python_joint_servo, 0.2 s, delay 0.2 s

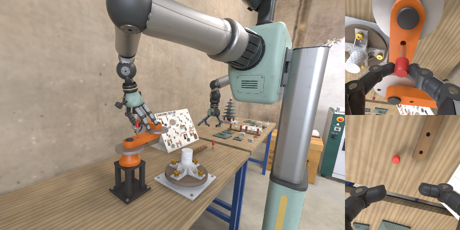R joints 90 65 -115 121 -68 -13 121, 393 -326 182, 0 0 -100, 93 37 0, 39, tips 0 -29 129, 23 102 129, 0 28 131, -23 103 129. L joints 112 74 -117 116 -71 13 -38, 449 342 314, 4 -25 -97, 99 17 0, 15, tips 0 16 145, 23 -82 144, 0 -17 146, -23 -89 140. Torso joints 881. Base. Camera -125 801 496, 62 -76 -19, -77 -63 4
right.servo_j([1.564, 1.137, -2.008, 2.106, -1.185, -0.225, 2.118])
right.gripper.move(0.039)
right.move_thumb(0.000, -0.029, 0.129)
right.move_index(0.023, 0.102, 0.129)
right.move_middle(0.000, 0.028, 0.131)
right.move_ring(-0.023, 0.103, 0.129)
left.servo_j([1.963, 1.295, -2.036, 2.020, -1.245, 0.221, -0.669])
left.gripper.move(0.015)
left.move_thumb(0.000, 0.016, 0.145)
left.move_index(0.023, -0.082, 0.144)
left.move_middle(0.000, -0.017, 0.146)
left.move_ring(-0.023, -0.089, 0.140)
torso.move(0.881)
base.move(0.000, 0.000, 0.000)

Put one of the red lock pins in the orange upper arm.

right.move_thumb(0.000, -0.030, 0.129)
right.move_index(0.023, 0.102, 0.130)
left.servo_j([1.941, 1.284, -2.041, 1.996, -1.228, 0.231, -0.680])
left.gripper.move(0.000)
left.move_thumb(0.000, 0.009, 0.143)
left.move_middle(0.000, -0.006, 0.143)
